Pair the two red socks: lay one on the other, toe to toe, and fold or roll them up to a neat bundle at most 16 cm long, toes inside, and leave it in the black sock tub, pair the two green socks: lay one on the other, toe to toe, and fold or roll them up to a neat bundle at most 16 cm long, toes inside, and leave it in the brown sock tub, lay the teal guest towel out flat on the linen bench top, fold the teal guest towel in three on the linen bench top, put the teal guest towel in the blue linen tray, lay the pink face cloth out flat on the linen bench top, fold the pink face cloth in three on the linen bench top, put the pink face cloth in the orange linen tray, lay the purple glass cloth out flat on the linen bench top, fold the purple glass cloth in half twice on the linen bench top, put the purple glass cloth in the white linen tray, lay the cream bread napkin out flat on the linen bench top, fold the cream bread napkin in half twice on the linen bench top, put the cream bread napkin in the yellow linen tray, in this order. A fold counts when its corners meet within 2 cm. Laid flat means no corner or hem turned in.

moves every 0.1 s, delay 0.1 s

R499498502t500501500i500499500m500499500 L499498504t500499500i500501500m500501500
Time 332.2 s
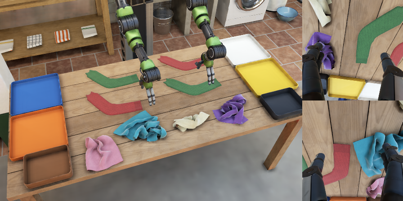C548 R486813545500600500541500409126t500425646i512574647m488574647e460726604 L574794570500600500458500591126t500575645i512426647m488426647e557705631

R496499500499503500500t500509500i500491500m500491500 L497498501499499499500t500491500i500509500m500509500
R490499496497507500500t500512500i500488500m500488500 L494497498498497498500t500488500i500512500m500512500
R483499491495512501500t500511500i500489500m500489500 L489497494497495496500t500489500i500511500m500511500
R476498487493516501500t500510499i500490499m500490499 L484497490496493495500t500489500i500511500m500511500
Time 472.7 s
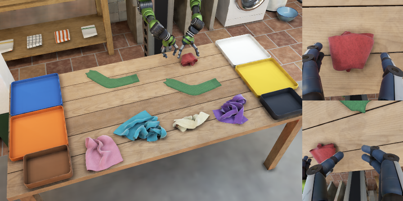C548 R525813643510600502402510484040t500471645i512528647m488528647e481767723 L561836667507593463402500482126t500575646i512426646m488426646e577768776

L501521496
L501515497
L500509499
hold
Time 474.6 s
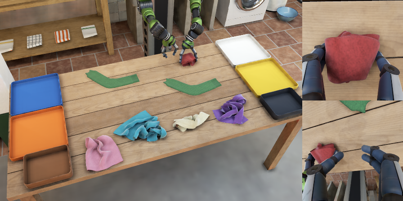C548 R525813643510600501402510484040t500471645i512528647m488528647e481767723 L561843665507593463402500482104t500560650i512441651m488438650e577767772

Li500506501
Lt500497500i500506501
Lt500497500
Lt500497500i500503500
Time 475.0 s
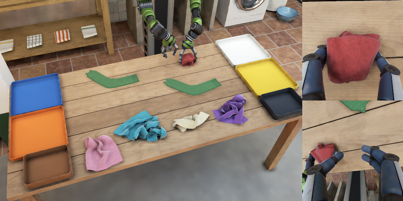C548 R525813643510600502402510484040t500471645i512528647m488528647e481767723 L561843665507593463402500482098t500557650i512447652m488438650e577767772

Lt500497500i500502500
Lt500497500i500502500
Lt500497500i500502500
L500498501t500497500
L500494501t500497500i500502500
L500488501t500497500i500502500
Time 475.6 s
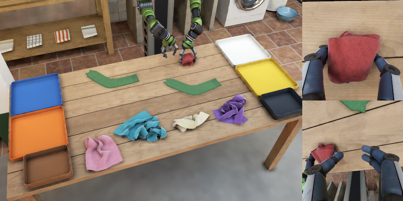C548 R525813643510600502402510484040t500471645i512528647m488528647e481767723 L561843665507593463402500482089t500552650i512451652m488439650e577767772

L500481501t500497500
L500477501t500497500i500502500
L500474501
L500475501t500498500
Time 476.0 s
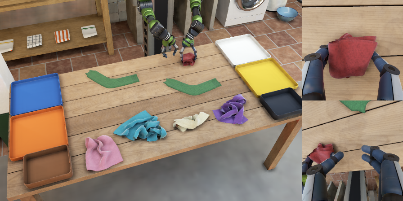C548 R525813643510600502402510484040t500471645i512528647m488528647e481767723 L561837665507593463402500482085t500548650i512453652m488441650e577768773

L500479501t500498500i500501500
L500485501
Lt500498499
hold
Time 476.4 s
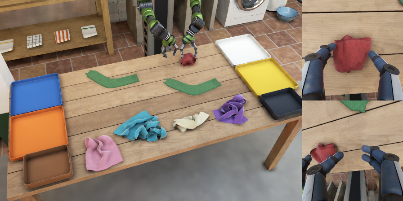C548 R525813643510600502402510484040t500471645i512528647m488528647e481767723 L561831665507593463402500482082t500546650i512453652m488441650e577768775

Lt500498499i500501499
Lt500497500i500501500
Lt500496500i500501500
Li500502500
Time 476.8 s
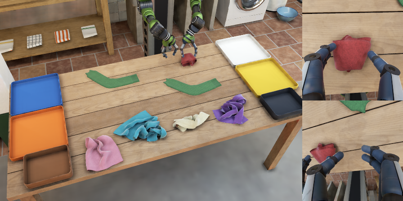C548 R525813643510600502402510484040t500471645i512528647m488528647e481767723 L561831665507593463402500482079t500544649i512454651m488441650e577768775

Lt500498499
Lt500498499
hold
Lt500497499i500501499
hold
L500498501t500524497i500481495m500497496
L500497502t500534498i500472496m500489496
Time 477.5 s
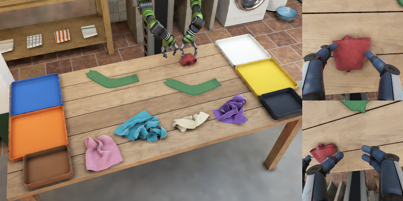C548 R525813643510600502402510484040t500471645i512528647m488528647e481767723 L561831665507593463402500482073t500538648i512457651m488441650e577768775

Lt500531498i500474497m500486497
Li500485498
Lt500506499
hold
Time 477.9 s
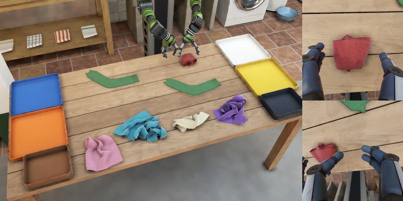C548 R525813643510600502402510484040t500471645i512528647m488528647e481767723 L561830665507593463402500482126t500573646i512428647m488427647e577768775

hold
L500504501
L500509501
L500515501
L500520501
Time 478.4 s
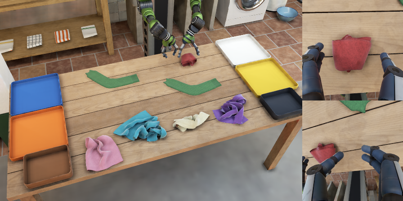C548 R525813643510600502402510484040t500471645i512528647m488528647e481767723 L561832665507593463402500482126t500574646i512428647m488427647e577768775

L500523500
L500524500
L500520500
L501516501
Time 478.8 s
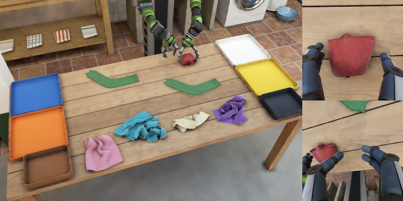C548 R525813643510600501402510484040t500471645i512528647m488528647e481767723 L561839665507593463402500482126t500574646i512428647m488427647e577768773

hold
hold
L500501501
hold
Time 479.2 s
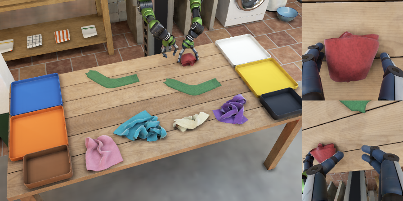C548 R525813643510600502402510484040t500471645i512528647m488528647e481767723 L562842665507593463402500482126t500574646i512428647m488427647e577767772

hold
Lt500496500i500504500m500504500
Lt500488500i500512500m500512500
hold
Lt500489499i500511499m500511499
Lt500489500i500511500m500511500
